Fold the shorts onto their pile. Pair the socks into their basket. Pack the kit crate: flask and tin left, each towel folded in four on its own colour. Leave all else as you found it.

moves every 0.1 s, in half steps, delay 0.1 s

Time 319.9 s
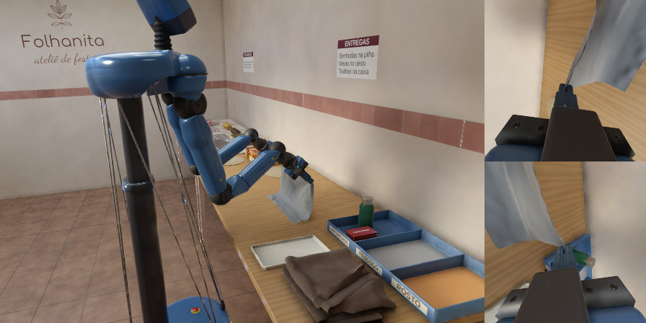C516 R573636620568570522567429521002e473622562 L546636704568570521433571480002e440623659

R526528508 L522528505
R525528510 L524526506
R525528510 L526526508
R524528508 L524526508
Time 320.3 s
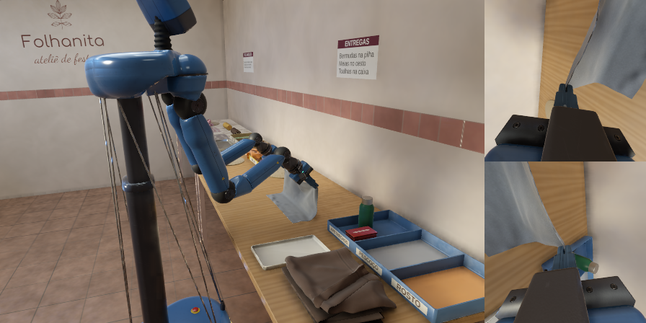C516 R579643622568570522567429521002e476621563 L551643705568570522433571480002e442622660

R520526507 L522526505
R518522507 L520524505
R514520505 L516520505
R510516501 L510516503
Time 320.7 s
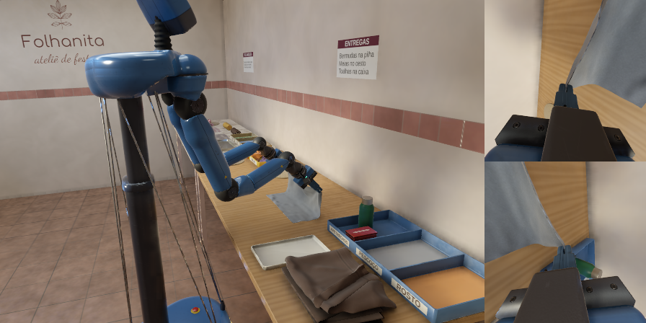C516 R583648624568570522567429521002e479620565 L556648707568570522433571480002e446621661

R506508500 L506508500
hold
hold
hold
hold
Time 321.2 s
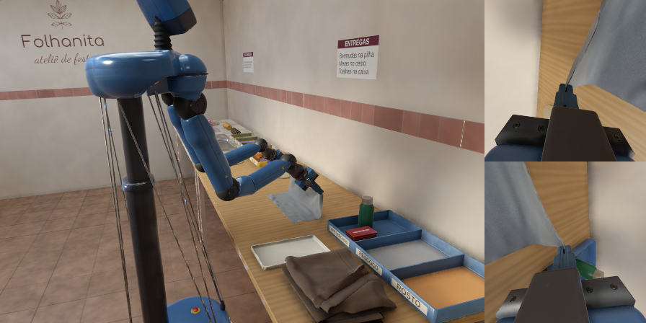C516 R584650624568570522567428521002e480619565 L557650707568570522433571480002e447620661

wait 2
R494500498 L494500500
R490502495 L488502497
R484502495 L484502495
R478504495500500498500 L480504495
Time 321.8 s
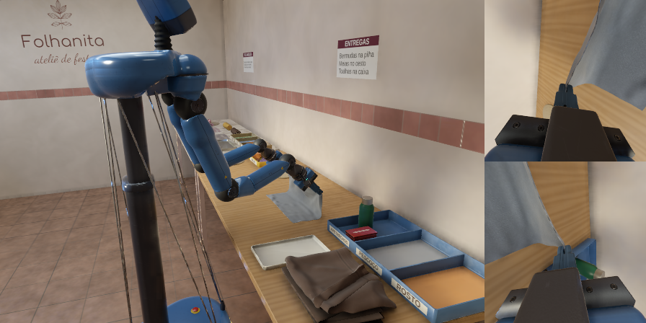C516 R583650623568570522567428521002e479620565 L556650707568570522433571480002e446621661

R476508494 L476506496500502498500
R478508495 L476508496
R476508494 L474510496502500498500
R476508496502500498500 L474508494
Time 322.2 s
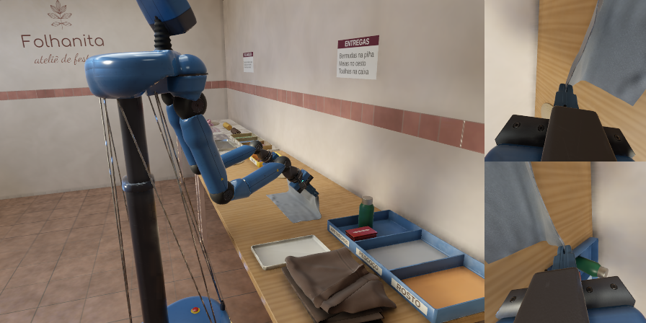C516 R578652622569569522566428521002e475621563 L551652706569569521433572480002e441622659

R474512494 L476510494
R476512494500500498500 L478514497500500498500
R476516494500500498500 L476518496
R476522494 L476520494500500498500
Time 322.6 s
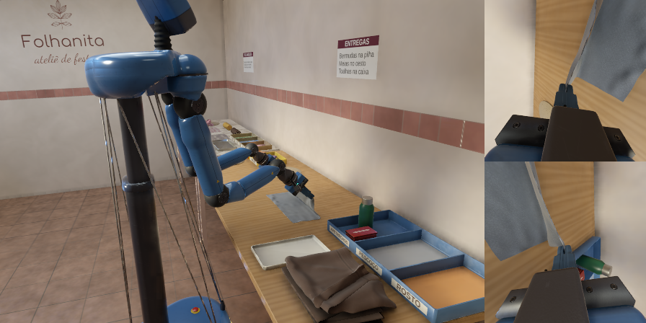C516 R572655621570568523565427521002e469623559 L545655704570568522434573481002e434624656

R476524492500500498500 L476520494502500498500
R476522492502500496500 L476522496502500498500
R478522493 L476522496
R480522493500500498500 L476524496500500498500
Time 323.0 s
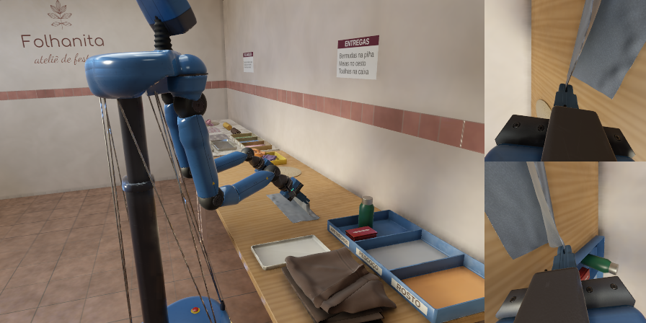C516 R567660619571567523563425520002e464625555 L539661703570567522435574481002e428625654

R480524495500500498500 L480522495500500496500
R480526497500500498500 L480524493
R482524495500500496500 L480524495502500498500
R482524495502500496500 L480524497502500496500
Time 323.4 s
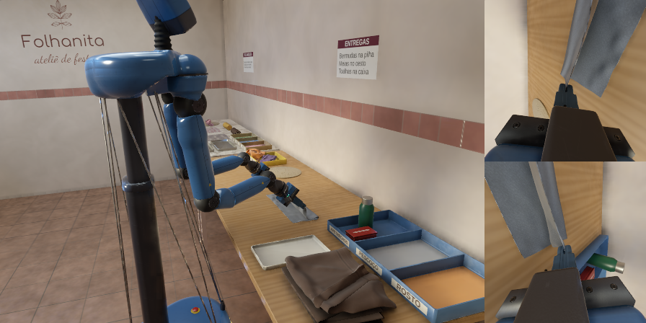C516 R563665618572565523562424520002e461625553 L536665702572566523437575481002e425625652

R482524495 L482524497
R484524495500500498500 L484526495500500498500
R484522495500500498500 L488524497
R484520497 L488520499
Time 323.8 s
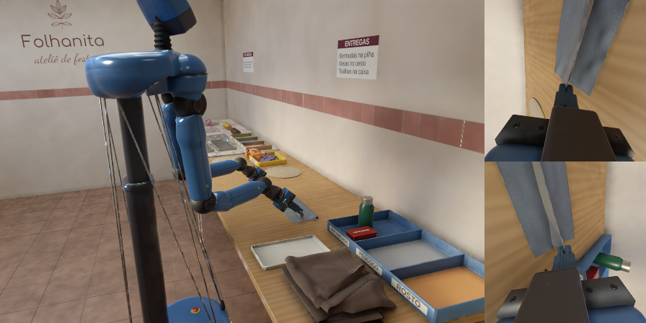C516 R560671617573564524561423520002e458625551 L532671701573564523438577482002e421625650

R486520497 L488518499
R488520495 L488518497
R490518495 L488518497
R490516495 L490518497
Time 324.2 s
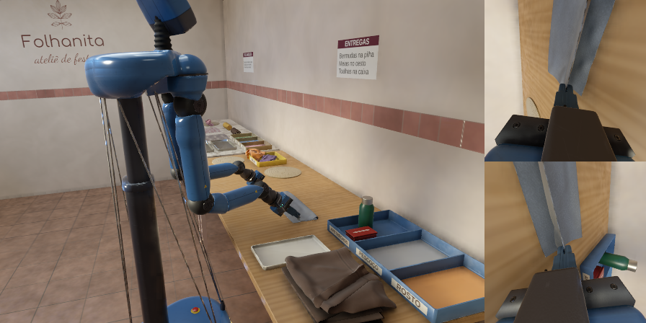C516 R557675616574563524560423519002e456625549 L529675701573564523438577482002e419626649

R492516497 L492516496
R494514500 L494512496
R496512500 L494510498
R496508500 L494508498
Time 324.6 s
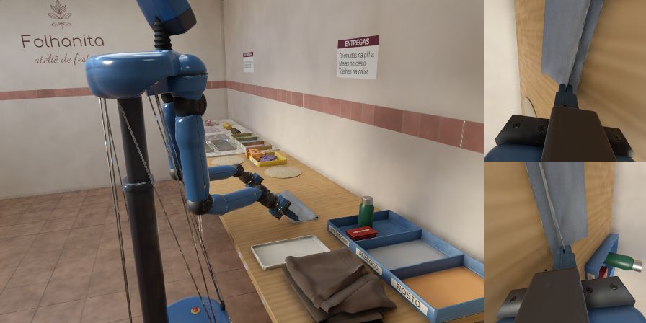C516 R555678616574563524560423519002e455625548 L528678700573564523438577482002e418626648

R498504500
hold
L500500500
hold
R500498500500500500514 L500500500500500498514
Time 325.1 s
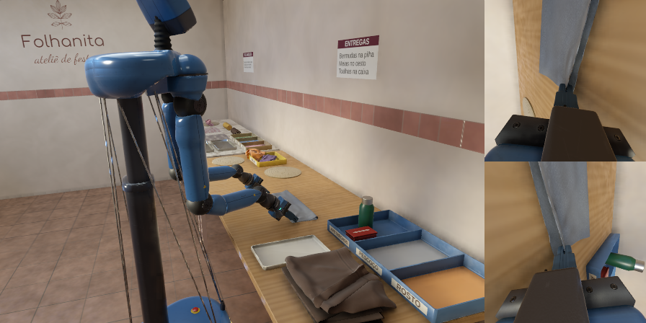C516 R555679616574563524560423519002e455625548 L527679700573564523438577482002e417625648

R500496500500500500506 L502496500500500498506
R500496500500500500510 L504494502500500500510
R500494500 L508494503
R500494500500500500513 L510494503500500500516
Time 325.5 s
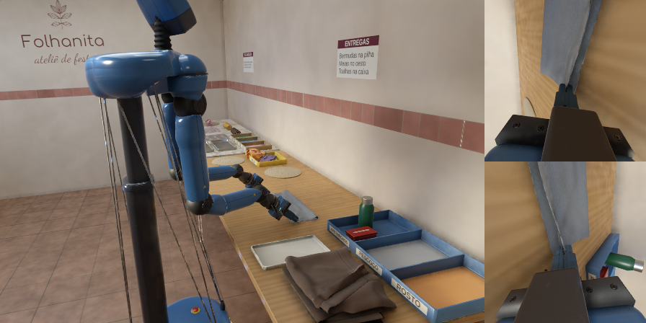C516 R555679616574563524560423519012e455626548 L528678701573564523439577482006e417626648

R500496500
L504496500
R500498498
L502498500
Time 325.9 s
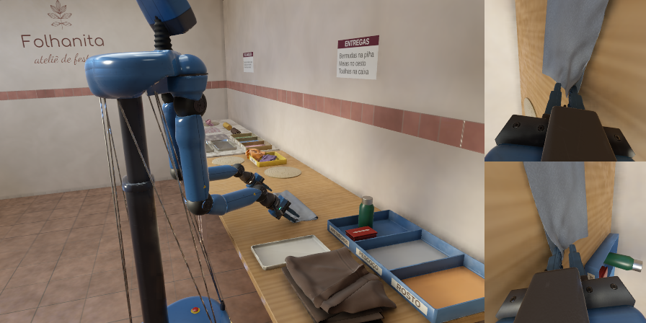C516 R555678616573563524560423520017e455626548 L529678701573564523439577482018e419626649

hold
R498500500
R494498500 L496498500
R488496497 L490498497
R480496493 L482496495
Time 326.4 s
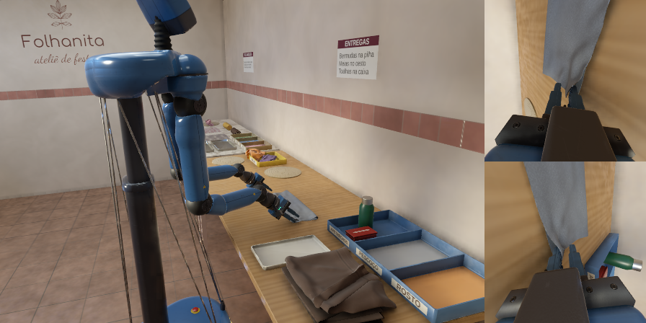C516 R554678616573564524560423519017e454626548 L529678701573564523439577482018e418626649

R473498490 L476494492
R471496490 L473492490
R473492490 L471494490
R478492495 L472494492
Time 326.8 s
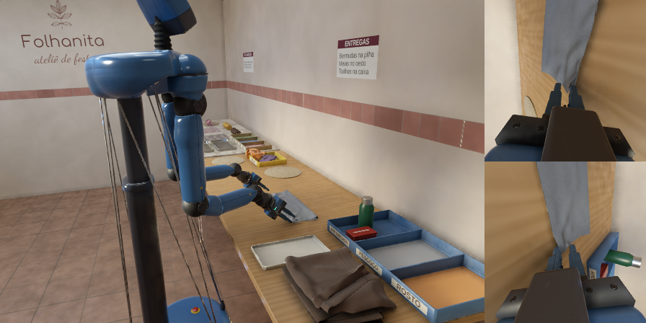C516 R549677614574563524560423520017e451625544 L524676699573564523439577482018e414625646

R486492497500500500505 L476492492
R494488502502504502500 L478490495
R497484508504506506509 L480486499
R499476516507510510500 L480478501
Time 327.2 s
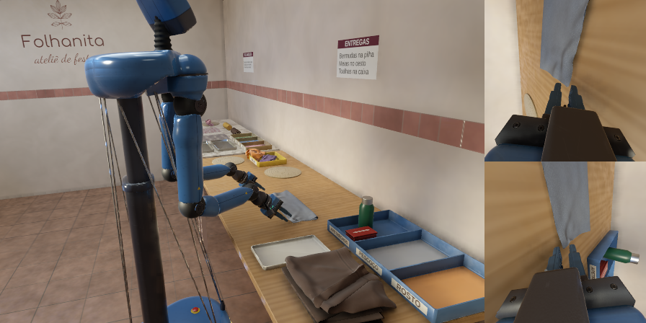C516 R546675613573564523561423518017e449625542 L519675698573564523439577482018e409625643

R501468518509514515514 L480470501
R503468520511516517500 L480464503
R503468522513518521504 L480460505
R500466524513520523500 L482460505
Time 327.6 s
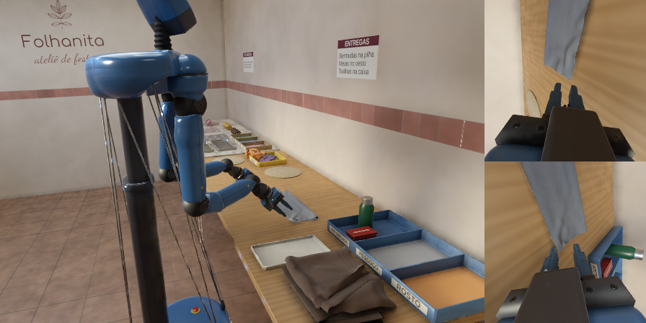C516 R546669617569569521570429507031e452626545 L514668698573564523439577482018e406624640

R502464524513522523504 L482462505
R502470524513522521500 L486464507
R502476524513522521503 L490464507
R502482524509522519500 L494466506
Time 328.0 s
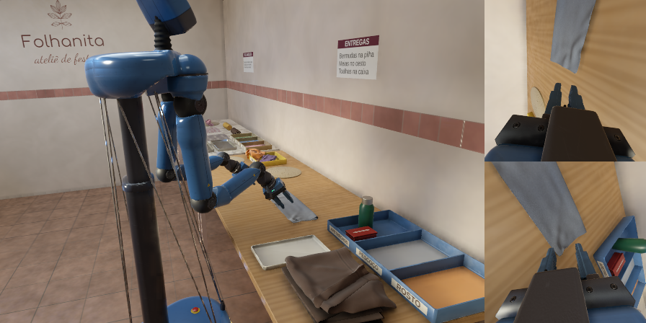C516 R546662622559578518580442488039e459625553 L510660699574564523439577482018e404624638

R502484524505524516503 L496468506
R502486528505526516500 L495466510498498500500
R504486530505528516503 L493464512496496500500
R506488534505528516500 L493464512496496498500
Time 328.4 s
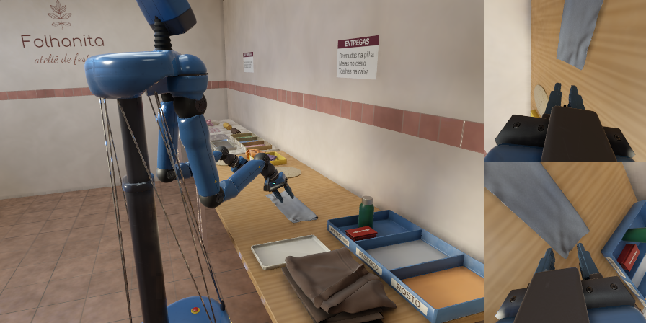C516 R547658628551585512583454469045e466623561 L509652701573564523439577481018e405624638

R508488537505530516503 L493464512496496498500
R506486534503530516500 L493464510494496498500
R506486534503530518503 L493464510494494498500
R506486534505530518500 L493464512492494497500
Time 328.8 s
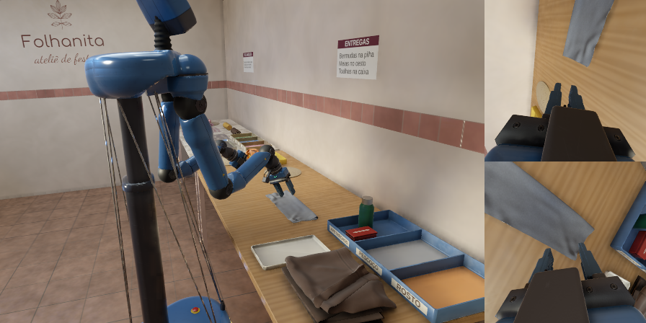C516 R548655636542591504579466449051e474619572 L507644703574564523441577476018e407624638

R508486537507530518503 L495464514492494497500
R508488537505530518500 L495462512492492497500
R508490537505530516503 L495462512492492497500
R508490537505530516500 L495464510492494497500
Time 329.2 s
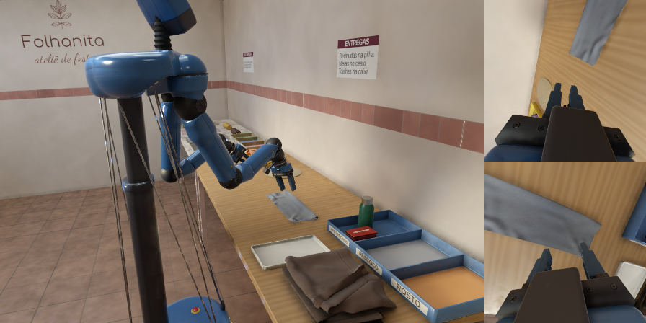C516 R550653644529596499569478431057e483612583 L506636705574564523444576468018e409625640

R508490535505528516503 L497466508492494497500
R508490535505526516500 L497468508492492497500
R506492532505526514503 L496472508492492499500
R506492530505524512500 L496472506492494497500
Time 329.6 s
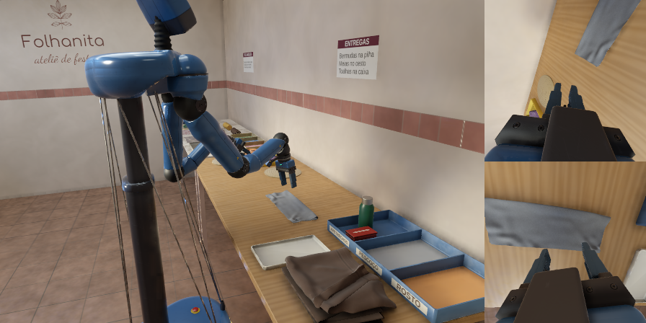C516 R552651652517599498554489417063e491604592 L505629707573564523447575461018e413625642

R506494528503522512500 L496474506492494497500
R506496526503520512500 L496476508494494498500
R506498526503518510505 L497478508494496498500
R505500522503516508500 L498482506494496500500
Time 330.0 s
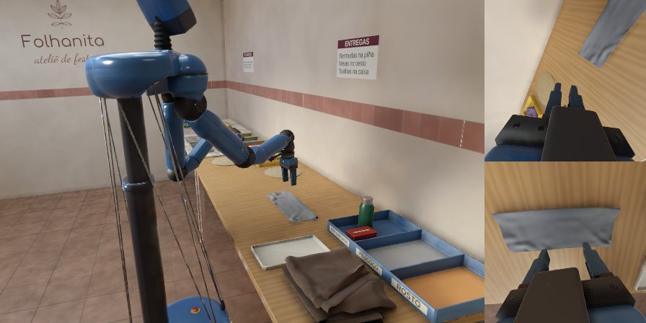C516 R553650658507600498539495408066e497595598 L504623709573564524451574454018e415625645

R503500518503512508500 L498486506496496500500
R501500510502506504500
L500496500
hold
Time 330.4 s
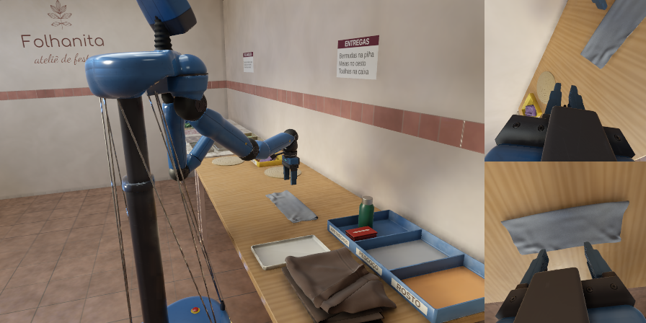C516 R554650662501600499530499405071e501590601 L504620710573564523452573451018e417625647

hold
hold
R500510500e500510500 L500510500e498510498
R500526500e500526500 L500526500e498526498
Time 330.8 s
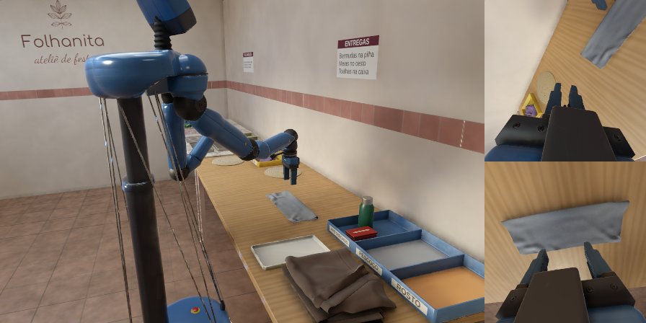C516 R554650662501600499531499405071e501590601 L504620710573564523452573451018e417626647

R500540500e500538500 L500540500e498538498
R500548500e500542500 L500548500e496540496
R500546500e500540500 L500546500e496540496
R498540500e500540500 L500540500e498540498
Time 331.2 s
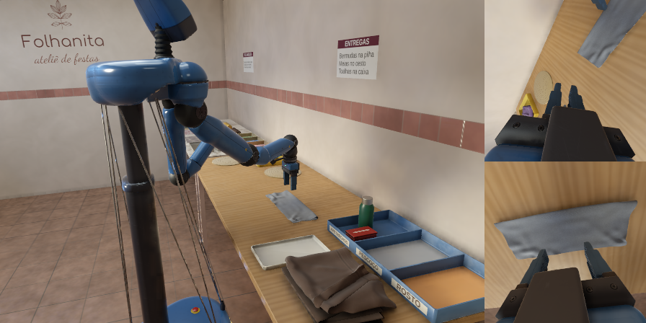C516 R554660662501600499531499405071e501599601 L504630710573564523452573451018e417635646

R498530500e500540500 L500530500e504540504
Re500528500 L500514500e506528506
Le504510502
hold
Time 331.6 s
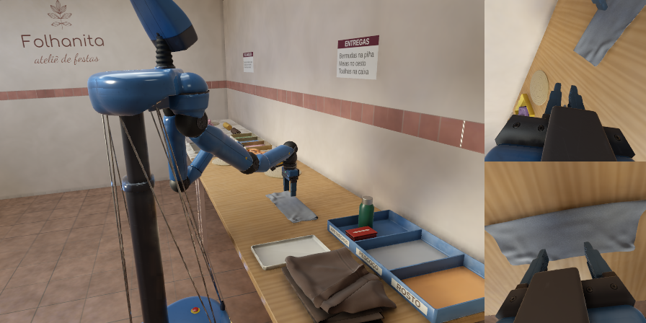C516 R554665662501600499531499405071e501605601 L504635710573564523452573451018e417640647

R500502498
hold
hold
R500510500
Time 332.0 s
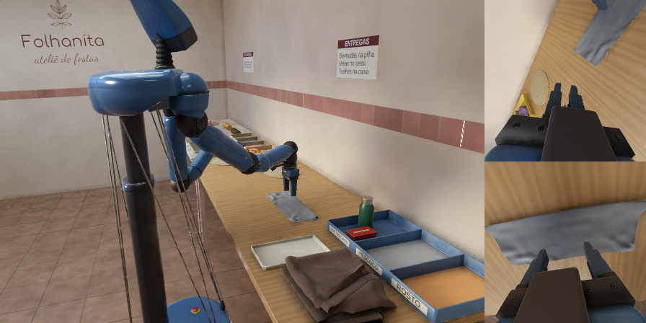C516 R554665662501600499531499405071e501605601 L504635710573564523452573451018e417640647

R500522500500502500500
R500532500
R500536500
R498536498
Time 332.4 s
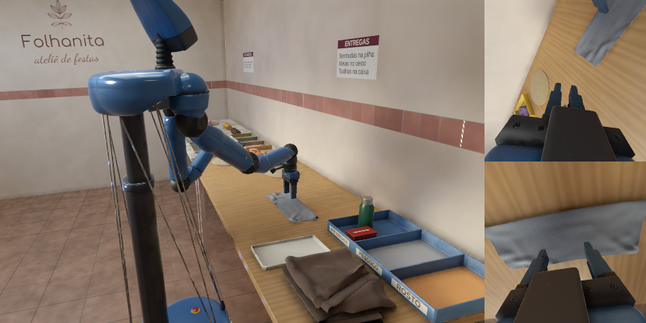C516 R554669662501600499530499405071e501604601 L504635710573564523452573451018e417640647

R500534498
R500532496
R500526498
R500520498
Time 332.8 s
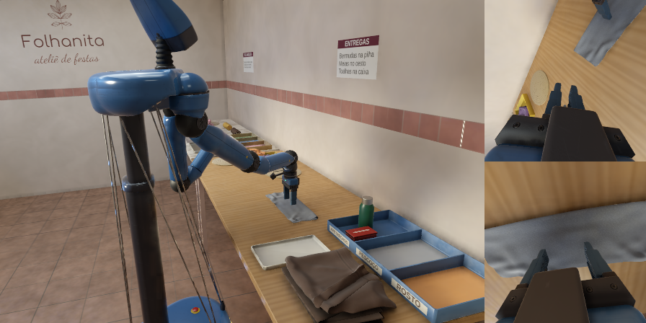C516 R554677662501600499530499405071e502603602 L504635710573564523452573451018e417640647

R500514498
R500512498
R500510500
R500508500
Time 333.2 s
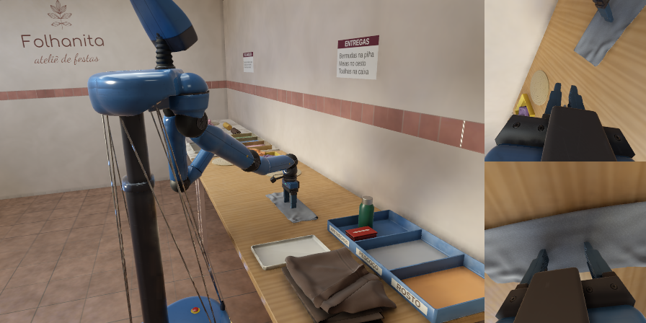C516 R554681661501600499530499405071e502602603 L504635710573564523452573451018e417640647

R498506500
R500504500
R498504500
R498504500
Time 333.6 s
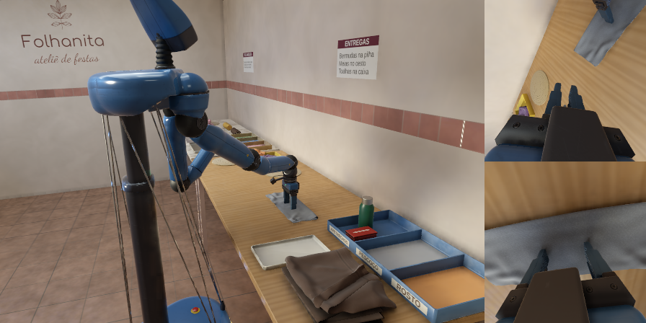C516 R554682661501600499530499405071e503601603 L504635710573564523452573451018e417640647

hold
hold
R498504500500500502495
L500500500
R498504500500500500495
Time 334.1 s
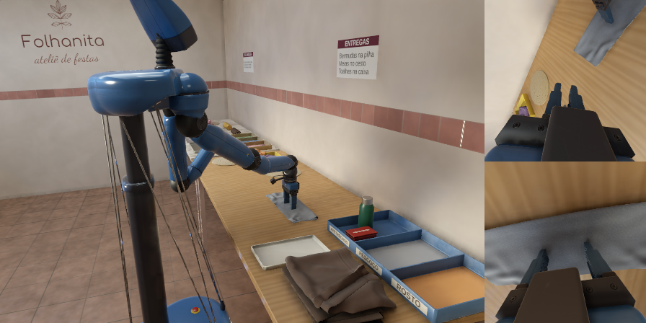C516 R554682661501600499530499405071e503601603 L504635710573564523452573451018e417640647

hold
L500500500
hold
R500504500500500500495
hold
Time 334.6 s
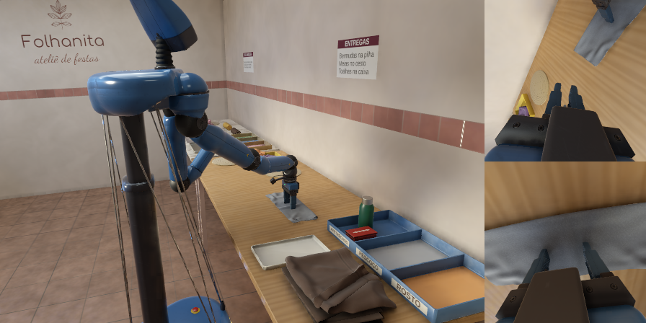C516 R554682661501600499530499405067e503601603 L504635710573564523452573451018e417640647

hold
hold
R498504498
hold
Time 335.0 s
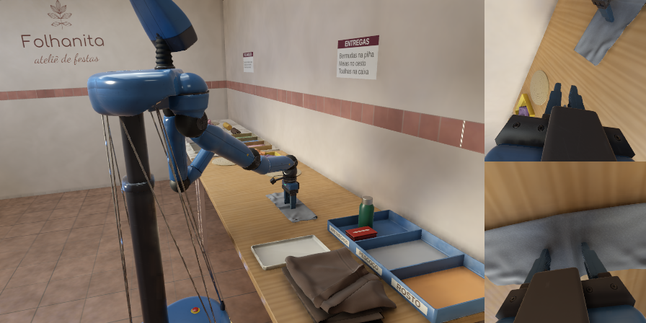C516 R554682662502600499530499405062e503601603 L504635710573564523452573451018e417640647

hold
R498504498500500502495
hold
R500504500
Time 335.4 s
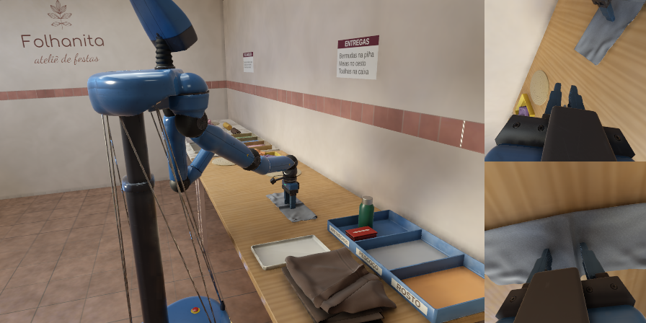C516 R554682661501600499530499405057e503601603 L504635710573564523452573451018e417640647

R500504500500500500495
hold
hold
R500504498500500500495
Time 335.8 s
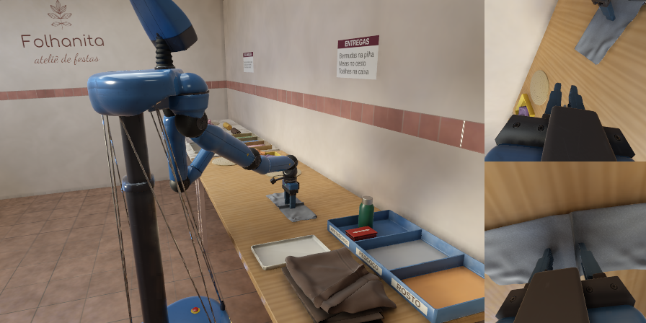C516 R554682662501600499530499405052e503601603 L504635710573564523452573451018e417640647

hold
hold
R500504500500500500495
hold
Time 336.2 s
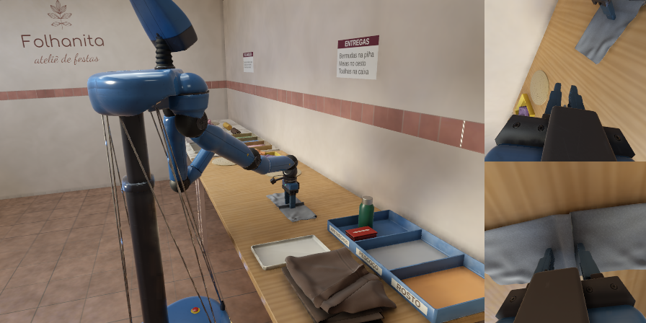C516 R554682662501600499530499405043e503601603 L504635710573564523452573451018e417640647

R498504498
R498504498500500502495
hold
R498504498500500500500
